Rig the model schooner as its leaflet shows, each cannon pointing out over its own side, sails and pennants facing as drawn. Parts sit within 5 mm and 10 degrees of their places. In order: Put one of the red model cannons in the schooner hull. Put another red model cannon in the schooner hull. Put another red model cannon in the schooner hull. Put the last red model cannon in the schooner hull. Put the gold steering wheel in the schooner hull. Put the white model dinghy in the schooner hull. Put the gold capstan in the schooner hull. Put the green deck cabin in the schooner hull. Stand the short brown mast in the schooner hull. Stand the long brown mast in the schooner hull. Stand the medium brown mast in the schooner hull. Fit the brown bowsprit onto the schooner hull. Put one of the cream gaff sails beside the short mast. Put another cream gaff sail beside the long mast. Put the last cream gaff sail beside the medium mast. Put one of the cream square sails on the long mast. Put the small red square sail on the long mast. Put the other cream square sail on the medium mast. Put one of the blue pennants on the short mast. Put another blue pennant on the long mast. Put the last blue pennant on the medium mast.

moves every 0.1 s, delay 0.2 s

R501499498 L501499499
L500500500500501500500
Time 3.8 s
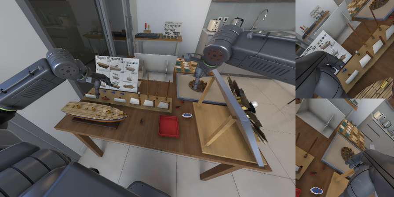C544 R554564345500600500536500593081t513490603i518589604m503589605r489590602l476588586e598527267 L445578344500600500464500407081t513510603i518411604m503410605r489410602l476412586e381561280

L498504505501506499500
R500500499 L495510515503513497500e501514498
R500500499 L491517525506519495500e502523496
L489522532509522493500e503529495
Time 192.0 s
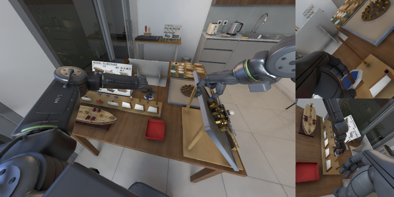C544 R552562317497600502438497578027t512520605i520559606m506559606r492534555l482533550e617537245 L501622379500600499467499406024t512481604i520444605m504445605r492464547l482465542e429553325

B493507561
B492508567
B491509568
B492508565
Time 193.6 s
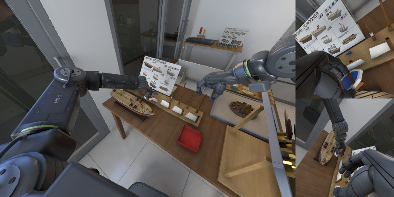C544 R552562317498600502438497578027t512520605i520559606m506559606r492534555l482533550e618537245 L501622379500600499467499406024t512481604i520444605m504445605r492464547l482465542e429553325

L455503520500507500500
L446503524501508500500e475501490
L442503526501509500500
L441503526501509500500
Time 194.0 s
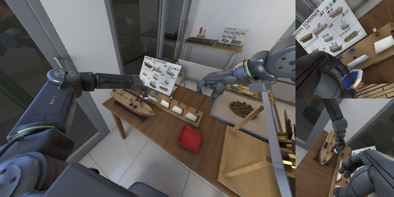C544 R552562317498600502438497578027t512520605i520559606m506559606r492534555l482533550e618537245 L493623383500600499463499407024t512481604i520444605m504445605r492464547l482465542e423553323

L441504526501509500500
L443505525501509500500
L447508524501510500500
L456513520501509500500
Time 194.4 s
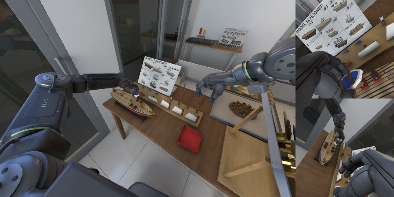C544 R552563317498600502438497578027t512520605i520559606m506559606r492534555l482533550e618538245 L472626393500600499452499412024t512481604i520444605m504445605r492464547l482465542e415556319

L467517515501507500500
L479520509501505500500
L488520504
L495515501
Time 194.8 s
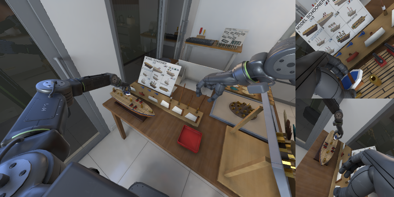C544 R553563317498600502438497578027t512520605i520559606m506559606r492534555l482533550e618538245 L457629400500600499444500417024t512481604i520444605m504445605r492464547l482465542e414562318

hold
hold
hold
hold
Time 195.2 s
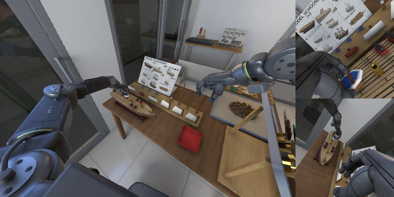C544 R553563317498600502438497578027t512520605i520559606m506559606r492534555l482533550e618538245 L453635402500600500441500419024t512481604i520444605m504445605r492464547l482465542e416566318

hold
hold
L500498498
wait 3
L501498499500501500500
hold
L501499498501502500500
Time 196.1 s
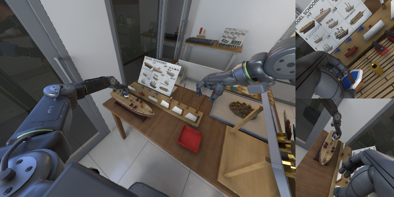C544 R553563317498600502438497578027t512520605i520559606m506559606r492534555l482533550e618538245 L453635402500600500441500419024t512481604i520444605m504445605r492464547l482465542e416566318

hold
L500500498501502500500
L500500498501502500500
L500501498501502501500
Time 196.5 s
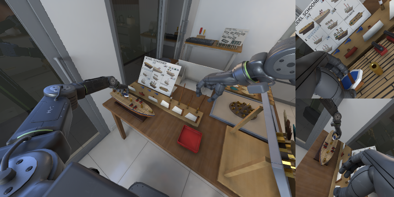C544 R553563317498600502438497578027t512520605i520559606m506559606r492534555l482533550e618538245 L453635402500600501440501420024t512481604i520444605m504445605r492464547l482465542e416566318

L500501498501502501500
L501500498501502500500
L501500498501502500500
L500500499501502500500
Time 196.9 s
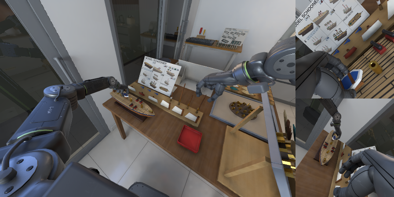C544 R553563317498600502438497578027t512520605i520559606m506559606r492534555l482533550e618538245 L453636402500600501438501421024t512481604i520444605m504445605r492464547l482465542e416567318

L500501499501502500500
L501502499501502500500
L501503498501502500500
L501504498
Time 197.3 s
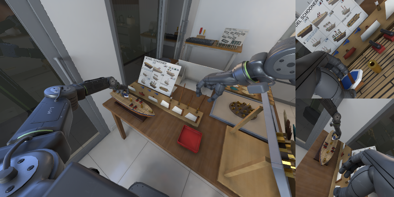C544 R553563317498600502438497578027t512520605i520559606m506559606r492534555l482533550e618538245 L453637402500600503436502423024t512481604i520444605m504445605r492464547l482465542e416568318

L501505498
L501505499
L500505499
L500505498
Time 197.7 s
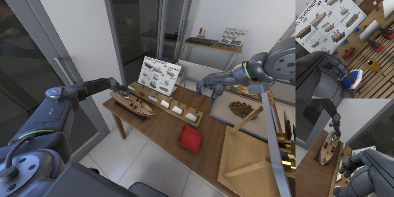C544 R553563317498600502438497578027t512520605i520559606m506559606r492534555l482533550e618538245 L453638402500600503435502424024t512481604i520444605m504445605r492464547l482465542e416569318

hold
hold
hold
Lt500488497i499506498m501506498
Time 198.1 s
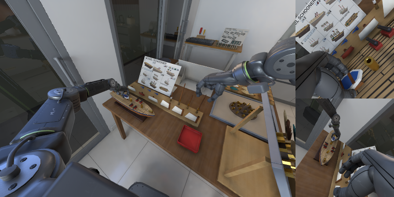C544 R553563317498600502438497578027t512520605i520559606m506559606r492534555l482533550e618538245 L453640402500600503435502424024t512480604i520444605m504445605r492464547l482465542e417570318

Lt500496499i500502499m500502499
Lt500501500i500499500m500499500
Lt500501500i500499500
Lt500502500i500498500m500499500
Lt500502500i500498500m500498500
Lt500505500i500495500m500493500r500501501l500501501
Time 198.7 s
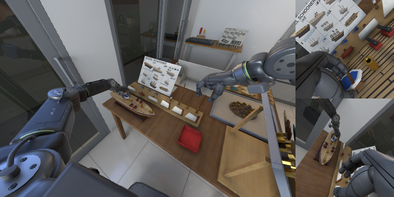C544 R553563317498600502438497578027t512520605i520559606m506559606r492534555l482533550e618538245 L453640402500600503435502424027t512482604i520442605m505443606r492464547l482465542e417570318

Li500495500m500492499r500502503l501502502
Lt501502500i500496500m500495499r500501505l500501503
Lr500501504l501502504
Lm501500500l500501505
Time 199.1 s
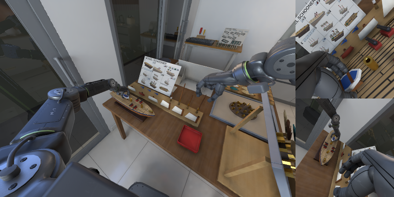C544 R553563317498600502438497578027t512520605i520559606m506559606r492534555l482533550e618538245 L453640402500600503435502424037t512486604i520437605m505437605r492465548l482466543e417570318

Lr500500502
L500498499r500500502
L500492499l500500501
L500485499r500500502
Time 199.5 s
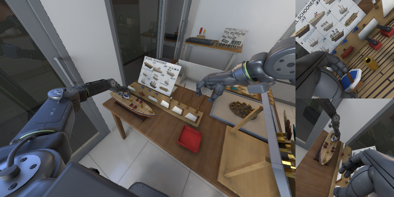C544 R553563317498600502438497578027t512520605i520559606m506559606r492534555l482533550e618538245 L453640402500600503435502424039t513486604i520436605m505435605r492466553l482467549e417570318

L500476498e494485501
L500471499
L500472498
L501476498
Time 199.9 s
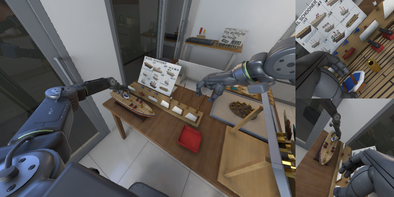C544 R553563317498600502438497578027t512520605i520559606m506559606r492534555l482533550e618538245 L453636402500600503434502424039t513486604i520436605m506435605r492466555l482467550e415568318

L501484498
hold
hold
hold
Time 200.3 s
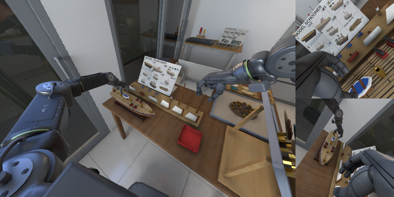C544 R553562317498600502438497578027t512520605i520559606m506559606r492534555l482533550e618538245 L453627402500600504435502424039t513486604i520436605m506435605r492466555l482467550e413562317

hold
R500498498 L500497499
R500492498e500494501 L500492499e502493501
R500484499e499485501 L500483499e502484501
R500475499e499479502 L500474498e501478501
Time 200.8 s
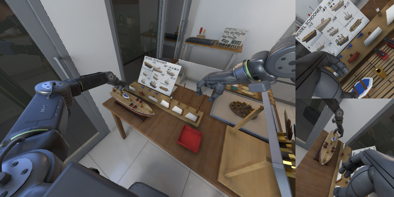C544 R553562317498600502438497578027t512520605i520559606m506559606r492534555l482533550e618537245 L453627402500600503435502424039t513486604i520436605m506435605r492466555l482467550e413562317

R501471498e499475502 L500470498e501475501
R501470498e499474502 L501470498e501474501
R501474498e500475501 L500474498e502476501
R500473499e499475501 L500473498e502475501
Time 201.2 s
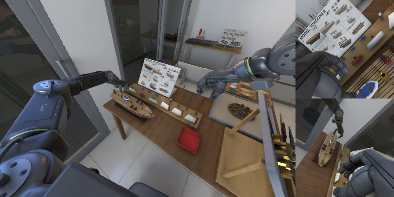C544 R552560317498600502438497578027t512520605i520559606m506559606r492534555l482533550e618537245 L453625402500600503435502424039t513486604i520436605m506435605r492466555l482467550e413561317

R500477499e500477501 L500476499e502478501
R500477499e500478501 L501476499e503478501
R501476498e500477501 L501475498e503477501
R501476498e500475501 L501475498e503475501
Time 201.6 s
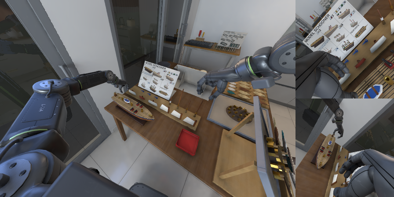C544 R552560317498600502438497578027t512520605i520559606m506559606r492534555l482533550e618536245 L453625402500600503435502424039t513486604i520436605m506435605r492466555l482467550e412561317

R501480498e501477500 L500479498e504477502
R500488498
hold
hold
